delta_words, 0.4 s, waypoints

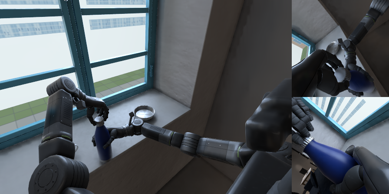R -212 588 515, -45 1 -89, -89 0 45, 50, tips 14 7 125, 21 75 125, 5 69 125, -13 74 122, -28 90 108. L -199 465 537, 1 100 0, -73 1 -68, 32, tips 18 -23 124, 21 -70 126, 4 -70 125, -12 -63 122, -28 -65 109. Camera 726, 1 53 85, 100 -2 0

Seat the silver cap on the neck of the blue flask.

R right 1 down 1 near 1 ccw 1 close 15t499524499i500484498m500492497r501492498l499497501 L left 2 down 3 near 1 cw 1 open 5t500504500i500499500m500498500r500496500l500496500
